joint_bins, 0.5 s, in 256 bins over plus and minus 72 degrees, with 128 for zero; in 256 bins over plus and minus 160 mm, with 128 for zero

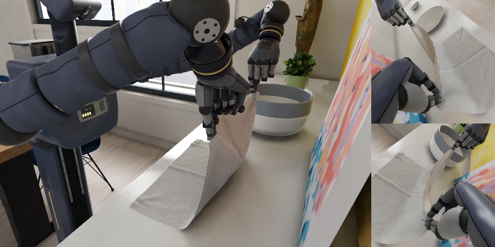R joints 104 27 -72 53 118 -97 -53, 602 -143 231, -1 0 -100, 0 100 0, 0, tips 15 39 123, 16 53 125, 7 45 65, -10 42 58, -21 41 52. L joints 101 29 -65 54 113 -101 -53, 600 172 230, 0 -1 -100, 0 100 -1, 0, tips 14 -39 125, 16 -54 126, 7 -45 65, -10 -43 58, -22 -41 53. Torso joints 648. Camera 757 -540 428, -43 81 -41, 88 47 1

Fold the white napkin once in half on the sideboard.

120 117 127 104 121 130 110 0 128 128 128 128 128 128 128 128 128 128 128 128 128 128 128 122 117 125 104 122 132 109 0 128 128 128 128 128 128 128 128 128 128 128 128 128 128 128 128
